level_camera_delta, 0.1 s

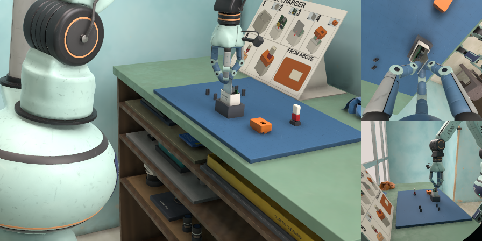R 133 432 1445, 0 100 1, -90 0 -44, 0, tips 0 -9 146, 6 4 146, -6 4 147. Base. Camera 545, 1 36 93, 100 -2 0

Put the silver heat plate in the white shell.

R499502500t500509495i491494494m511493493
